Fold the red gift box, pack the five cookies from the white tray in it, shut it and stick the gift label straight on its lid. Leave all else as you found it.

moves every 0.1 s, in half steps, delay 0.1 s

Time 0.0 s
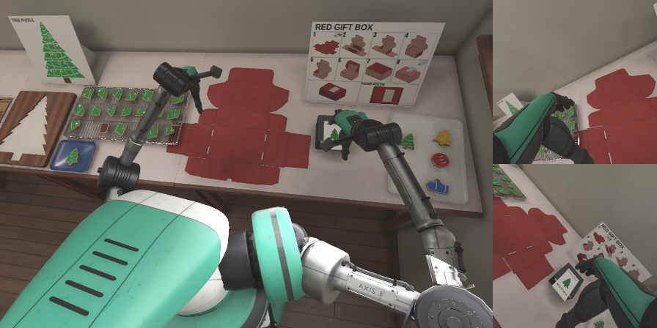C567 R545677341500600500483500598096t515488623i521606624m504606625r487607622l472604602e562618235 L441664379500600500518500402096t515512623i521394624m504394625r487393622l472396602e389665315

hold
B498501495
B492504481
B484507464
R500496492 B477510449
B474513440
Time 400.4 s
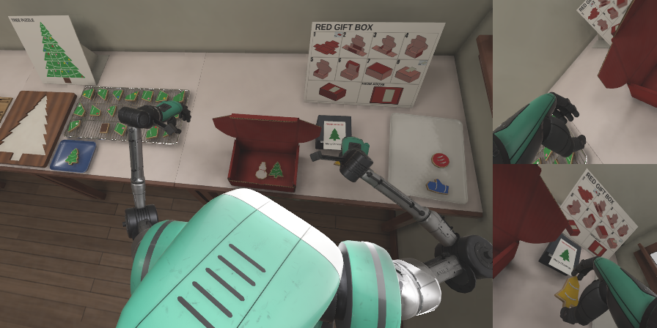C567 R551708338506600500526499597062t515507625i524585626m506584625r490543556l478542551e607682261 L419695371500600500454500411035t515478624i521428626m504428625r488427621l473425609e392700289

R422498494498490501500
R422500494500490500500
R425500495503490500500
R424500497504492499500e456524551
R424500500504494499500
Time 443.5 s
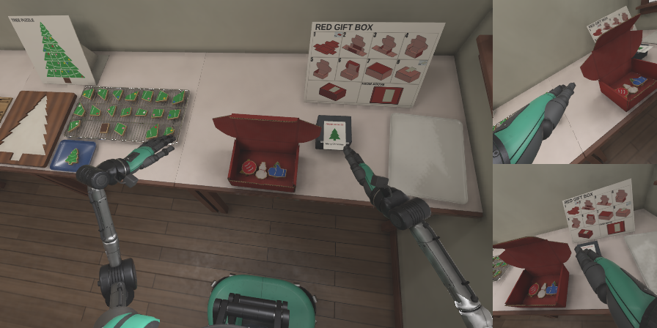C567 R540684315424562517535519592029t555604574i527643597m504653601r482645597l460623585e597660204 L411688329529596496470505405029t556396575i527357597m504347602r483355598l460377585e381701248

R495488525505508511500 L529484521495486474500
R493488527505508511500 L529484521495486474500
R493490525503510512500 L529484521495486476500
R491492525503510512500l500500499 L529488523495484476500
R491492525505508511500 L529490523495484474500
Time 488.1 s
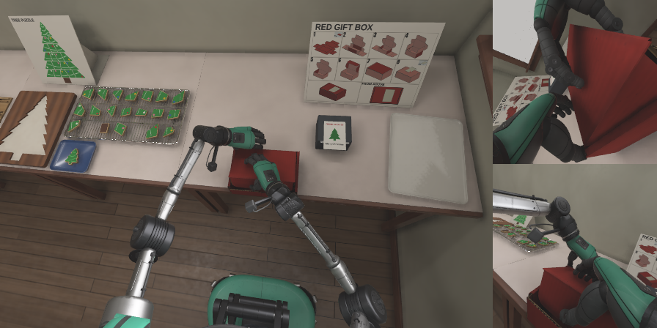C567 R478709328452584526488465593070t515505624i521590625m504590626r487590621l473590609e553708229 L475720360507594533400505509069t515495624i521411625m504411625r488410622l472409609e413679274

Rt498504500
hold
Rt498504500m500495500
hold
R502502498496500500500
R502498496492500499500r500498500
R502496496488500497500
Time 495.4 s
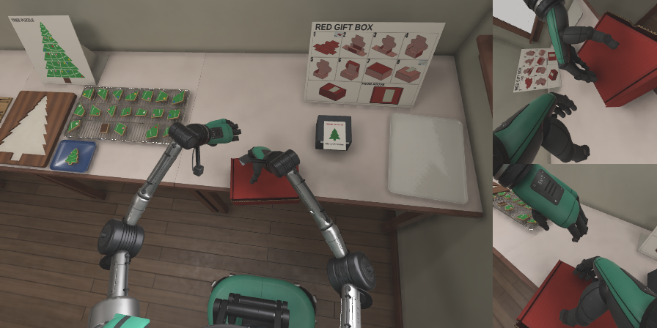C567 R478708331459588477487519597070t515504624i521590625m504589625r487592622l473590609e545691251 L454700358479590539403487478069t515495624i521410625m504411625r488410622l472409609e393675272

R502496496
hold
hold
hold
R501500492504500502500
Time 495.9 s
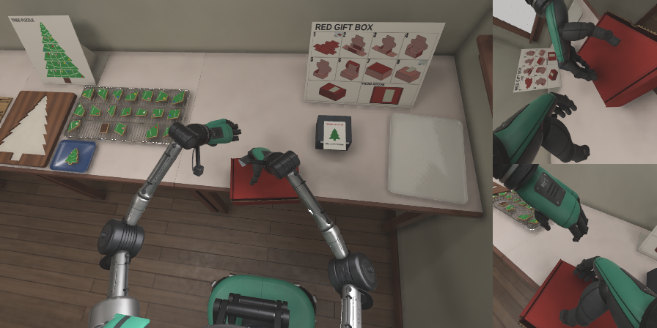C567 R478707330459588477487519597070t515504624i521590625m504589625r487590622l473590609e545691251 L454700358479590539403487478069t515495624i521410625m504411625r488410622l472409609e392675272

R502502484510498501500
R501504472518498502500
R500504464525498503500e539530457
R501508458527498505500
R501508456527498505500
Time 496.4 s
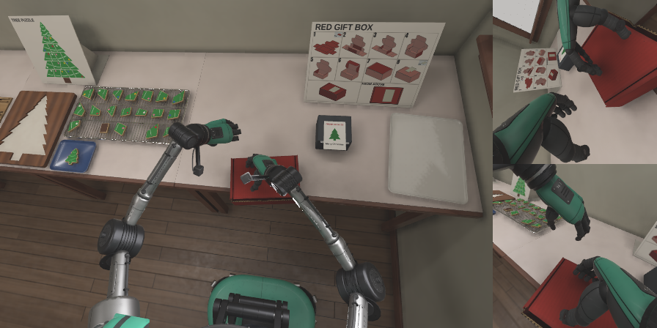C567 R479708323457590493486501599071t515504624i521590625m504589625r487590622l473590609e553698241 L454700358479590539403487478069t515495624i521410625m504411625r488410622l472409609e393675272

R501510456527500505500
R503508455527500505500
R501508460527498505500
R500508466527498505500
R501512476527500505500
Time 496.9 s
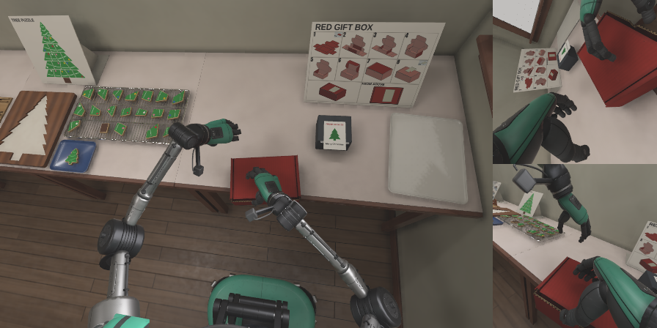C567 R479710313454587515485476596071t515504624i521590625m504589625r487590622l473590609e561705226 L454700357479590539403487478069t515495624i521410625m504411625r488410622l472409609e393675272

R502514484527500505500
R501516490527500505500
R501518492527500505500
R501522494527500505500
R501522494525500503500
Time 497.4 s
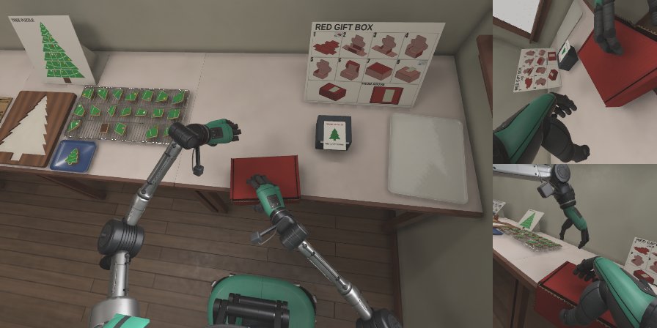C567 R479714311450579536487452587071t515504624i521590625m504589625r487590622l473590609e563710212 L454700358479590539403487478069t515495624i521410625m504411625r488410622l472409609e393675272

R501518494521500504500
R500512498514500502500
R500506502
R501502508
R502500514
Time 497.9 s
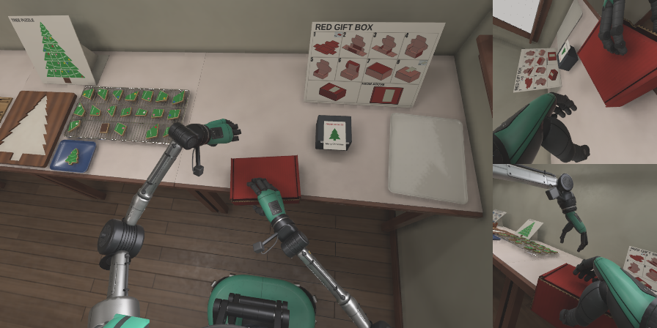C567 R479717312449574544488443581071t515504624i521590625m504589625r487590622l473590609e561713207 L454700357479590539403487478069t515495624i521410625m504411625r488410622l472409609e393675272

R502500518
R502500520
R502500520
R503500522
R503500522t500501500
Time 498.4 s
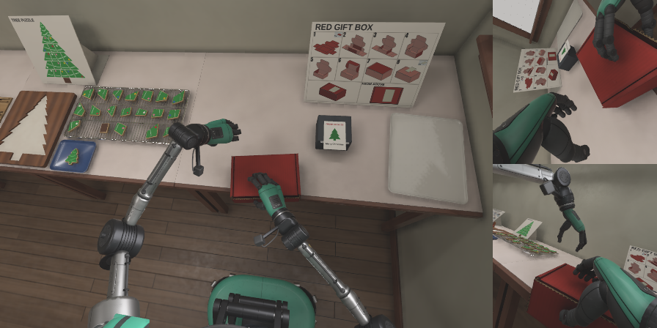C567 R480717317449574544488443581071t515503624i521590625m504589625r487590622l473590609e561712212 L454700357479590539403487478069t515495624i521410625m504411625r488410622l472409609e393675272

R505498522
R505498522
R503498522t499502500
R502500520
R502500520
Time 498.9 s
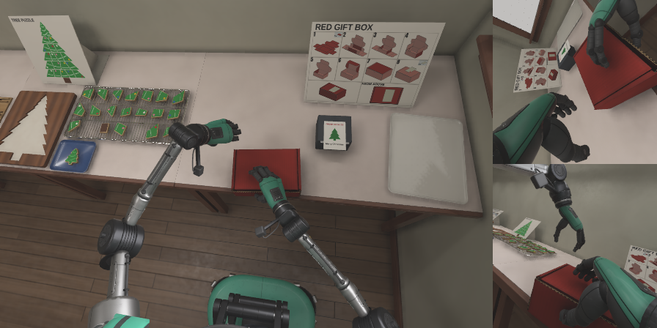C567 R481717323449574544488443581071t515504624i521590625m504589625r487590622l473590609e561710216 L454700358479590539403487478069t515495624i521410625m504411625r488410622l472409609e393675272

R500500520t500501501
R503498522
R505498522
R505498522
R502498520t499501500
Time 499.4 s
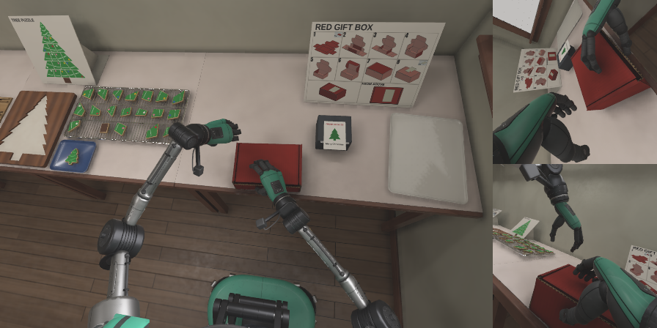C567 R481717328449574544488443581070t515504625i521590625m504589625r487590622l473590609e560709221 L454700358479590539403487478069t515495624i521410625m504411625r488410622l472409609e393675272

R502498516
R501500510
R500500504
hold
Rt500501499
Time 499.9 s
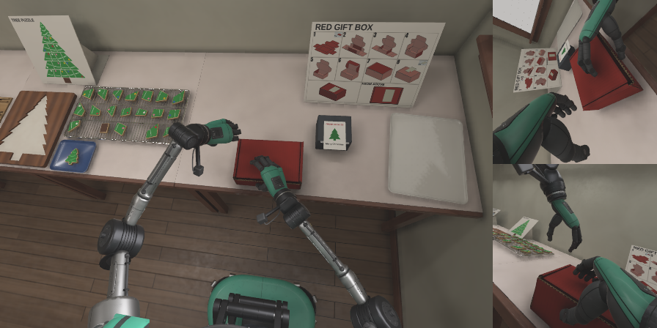C567 R482717331449574544488443581070t515505624i521590625m504589625r487590622l473590609e560708223 L454700357479590539403487478069t515495624i521410625m504411625r488410622l472409609e393675272

hold
R500498498t500500499
R505492487
R509486475502502500500e516500482
R516484466504506500500
R523484461508510499500
R532486462512516497500
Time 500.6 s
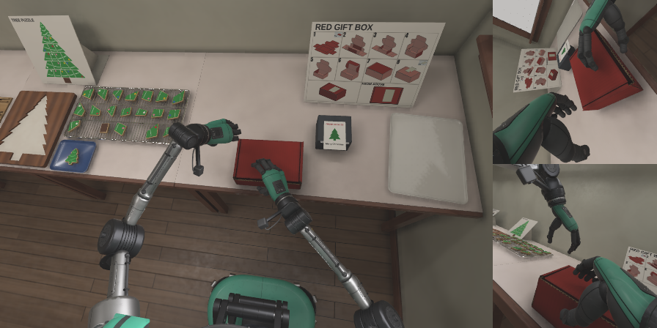C567 R484714326451573547490441580070t515505624i521590625m504589625r487590622l473590609e562710216 L454700358479590539403487478069t515495624i521410625m504411625r488410622l472409609e393675272

R541490469516524496500
R549494474518526496500
R558496477518528496500
R564496480518528496500
R569498484520528496500
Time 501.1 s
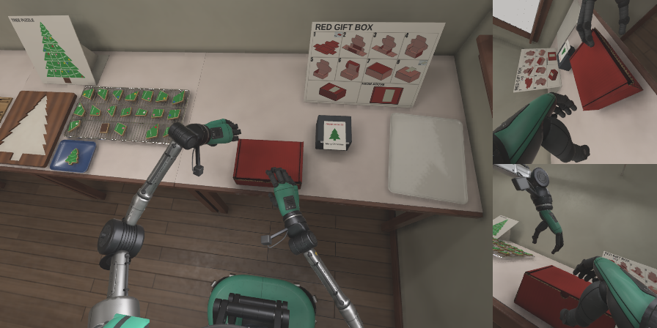C567 R498712318465566566504430572070t515505624i521590625m504589625r487590622l473590609e553718195 L454700358479590539403487478069t515495624i521410625m504411625r488410622l472409609e392675272

R569500492519526494500
R568502498517526494500
R567502504517524494500
R565506506517522492500
R568510512517518490500
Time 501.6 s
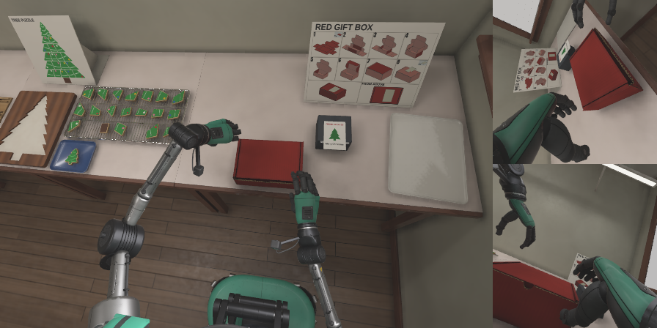C567 R515711318483556581514420558070t515505624i521590625m504589625r487590622l473590609e541722184 L454700357479590539403487478069t515495624i521410625m504411625r488410622l472409609e393675272

R569510518517512488500
R571512520518510486500
R569512522518510486500
R563512523516510486500
R557512525517508488500
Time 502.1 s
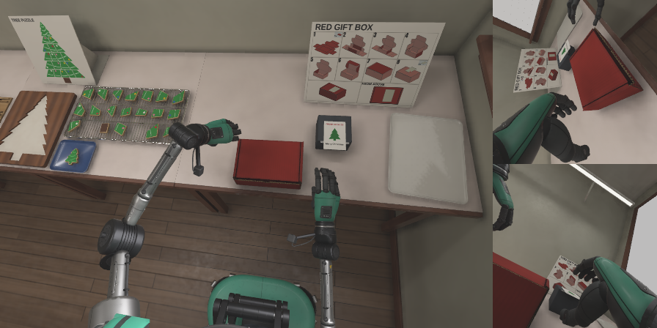C567 R535714323500542591510410542070t515505624i521590625m504589625r487590622l473590609e527724187 L454700357479590539403487478069t515495624i521410625m504411625r488410622l472409609e393675272

R550512530513506490500
R543512539511506493500e494500551
R533510554509506493500e506498564
R526512565507506495500
R517510558506504497500e511492561
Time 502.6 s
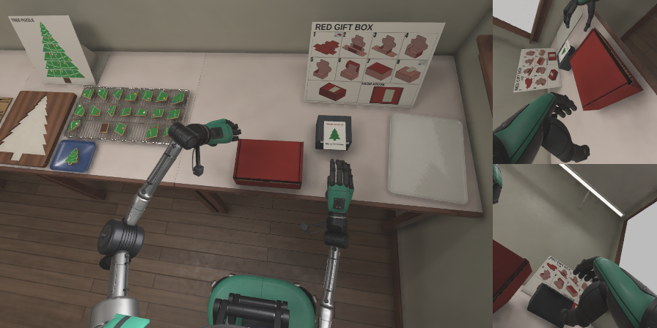C567 R547716332508532595505405531070t515505624i521590625m504589625r487590622l473590609e525724198 L454700357479590539403487478069t515495624i521410625m504411625r488410622l472409609e392675272

R509506539504502498500
R504502518
R500500504
hold
hold
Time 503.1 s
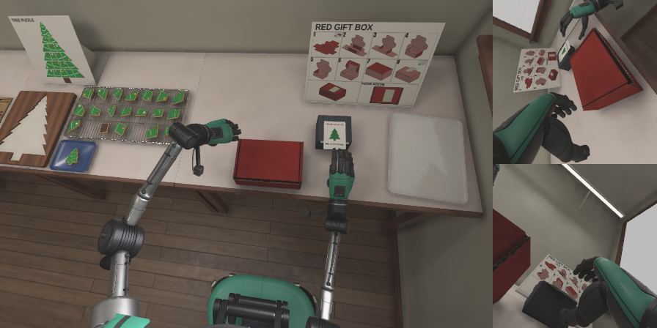C567 R549718341510529595503404528070t515505624i521590625m504589625r487590622l473590609e526722208 L454700357479590539403487478069t515495624i521410625m504411625r488410622l472409609e392675272

R500500502t500505500i500496500m500497500r500498500l500498500
R501502508t500511500i500491500m500492500r500492500l500492500
R502502514500502500500t500514500i500487500m500488500r500488500l500490500
R500504518t500512500i500488500m500488500r500488500l500492499e506496517
R501504522t500510500i500488500m500488500r500488500l500492499
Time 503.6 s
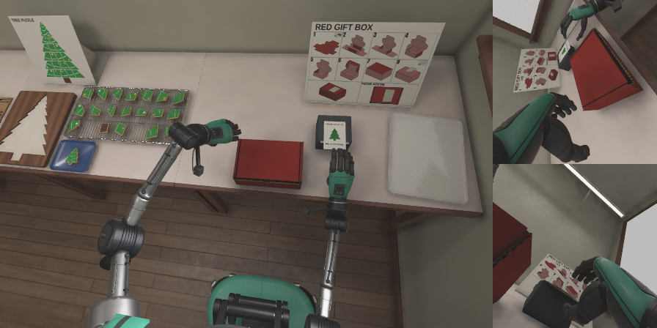C567 R549719344511529595503404528044t515518624i521577625m504578625r487579622l473579609e527722211 L454700357479590539403487478069t515495624i521410625m504411625r488410622l472409609e393675272

R505504524t500505500i500493500
R505502522i500498500m500499500r500494500l500494500
R503500522t500498500i500499500m500499500r500498500l500498500
R503500524t500502500i500497500m500496500r500497500l500497500
R503500524
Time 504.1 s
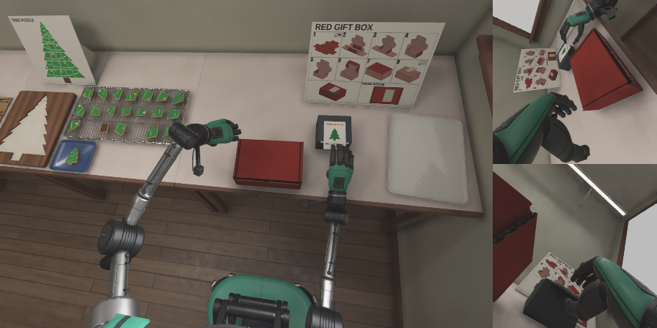C567 R550719350511529595503404528033t515522624i521569625m504570625r487570622l473572609e528720217 L454700357479590539403487478069t515495624i521410625m504411625r488410622l472409609e393675272

R502500518t500504500
R501500510t500503500i500498500
Rt501509498i500495499m500498499
Rt500499500i500499500m500500501
Rt500499501i500502501m500501501
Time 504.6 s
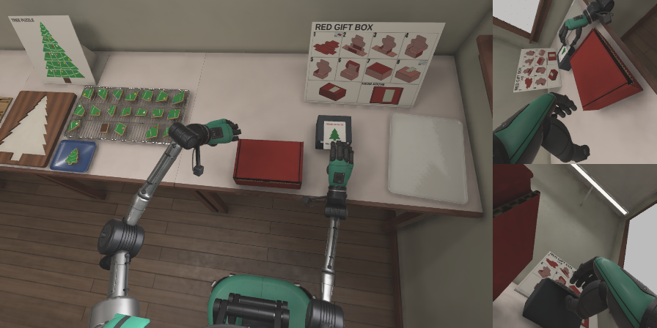C567 R551719353511529595503404529021t516530623i521564625m504566625r487568622l473570609e528719220 L454700358479590539403487478069t515495624i521410625m504411625r488410622l472409609e392675272

hold
Rt500500501i500498500m500497500r500497500l500498500
R500498502500502500500t500505500i500493500m500494500r500495500l500495500
R502498504t500506500r500495500
Ri500494500m500494500r500494500l500495500
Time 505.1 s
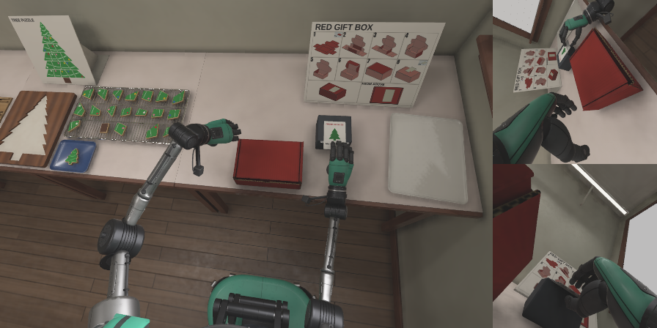C567 R551719354512529595504404529017t515530625i521561626m504562626r487564622l473566609e528718220 L454700358479590539403487478069t515495624i521410625m504411625r488410622l472409609e392675272

Rt500505500i500493500m500494500r500494500l500496500
Rt500505500i500493500m500494500r500494500l500496500
Rt500505500i500493500m500494500r500494500l500496500
Rt500505500i500495499m500494499r500494500l500495500
R498498500498500500500t500505500m500495499r500494500l500495500
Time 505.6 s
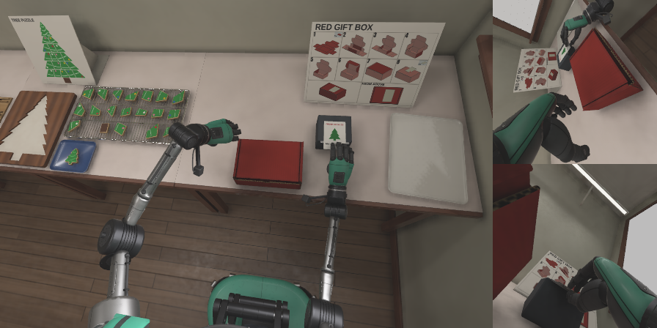C567 R551719354512529595504404529002t516537625i521553626m504554626r487555622l472560609e528718220 L454700358479590539403487478069t515495624i521410625m504411625r488410622l472409609e393675272

Rt499505500l500495500
R500500500t500504498i500496499m500499499r500494500l500493500
Rt501511496i499492498m500498499l500493500
Rt502517493i499489496m501496498r501496498
Rt502518493r501495498
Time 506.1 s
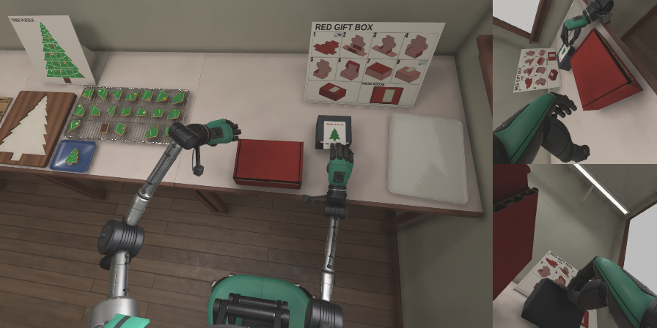C567 R551719354512529595504404529000t515539625i521550626m504551625r487549623l472550609e528718220 L454700357479590539403487478069t515495624i521410625m504411625r488410622l472409609e393675272

Rt502519493i499490496m500495498
R500498498t502518493r501496498
R500494496m500496498r501495498
R502492496
R501488494
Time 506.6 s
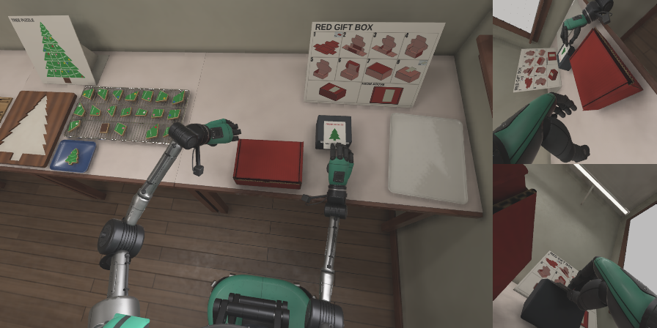C567 R551719354512530595503405530000t515539624i520550625m504551625r487549623l472549609e528718220 L454700358479590539403487478069t515495624i521410625m504411625r488410622l472409609e392675272

R499486492
R499488492
R499490494
R498490496
R497492494
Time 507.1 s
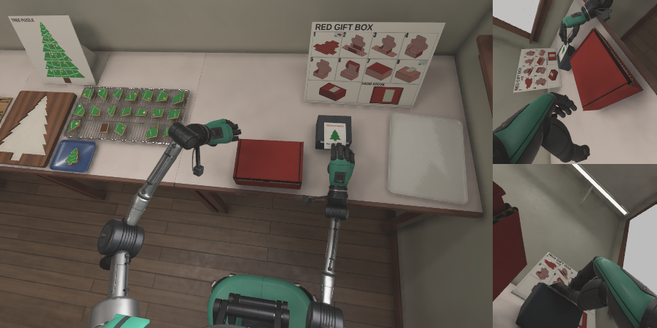C567 R551716352512530595504405529000t515540624i520550626m504550625r487546622l472549609e528719218 L454700357479590539403487478069t515495624i521410625m504411625r488410622l472409609e393675272

R499490494i500489496r500500499
R501492494
R500492496
hold
hold
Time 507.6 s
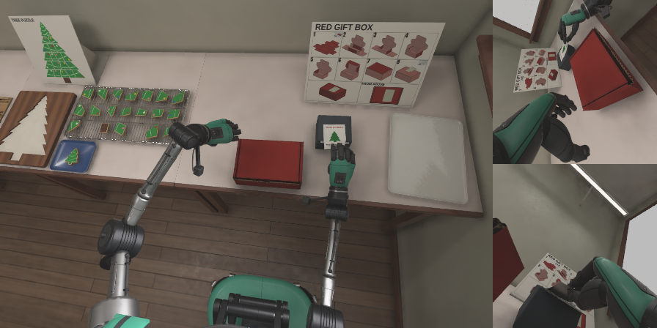C567 R550714351512530595504405529000t516540624i522549625m504551625r487546621l472549609e529720217 L454700357479590539403487478069t515495624i521410625m504411625r488410622l472409609e393675272

hold
R500492498
R500484496
R499476494
R499470492
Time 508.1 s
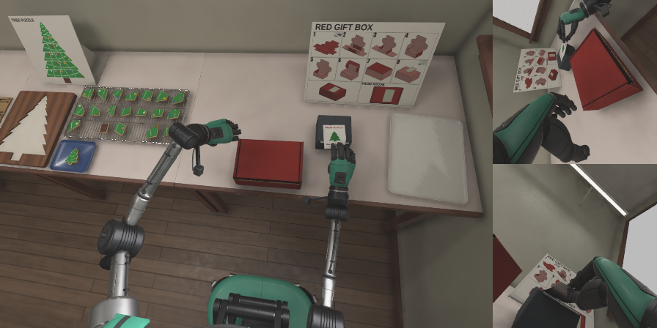C567 R550711350512530595504405529000t516540624i522549625m504551625r487546621l472549609e529720216 L454700358479590539403487478069t515495624i521410625m504411625r488410622l472409609e393675272

R499468490502498500500
R497468490
R493470491
R491470491
R489472491
